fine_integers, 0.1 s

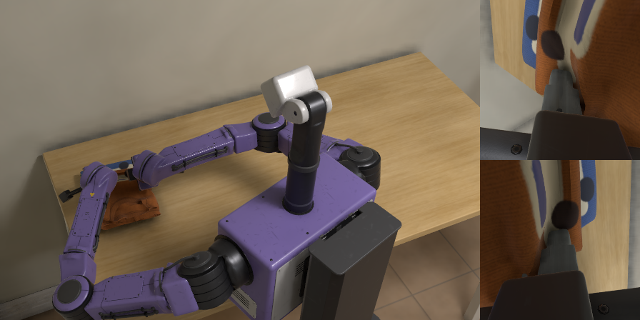R 589 53 66, 62 -23 -75, 70 -27 66, 0. L 636 177 67, 62 -23 -75, -70 27 -66, 0. Base. Camera -578 780 1466, 51 -49 -70, -67 -74 3
58868,5303,6619,20530,14195,5393,0,63631,17655,6707,-14824,21513,-8093,0,0,0,0

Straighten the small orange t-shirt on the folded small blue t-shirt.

56878,6118,6406,20560,14216,5341,0,61664,18371,6393,-14848,21578,-8041,0,-4,2,3
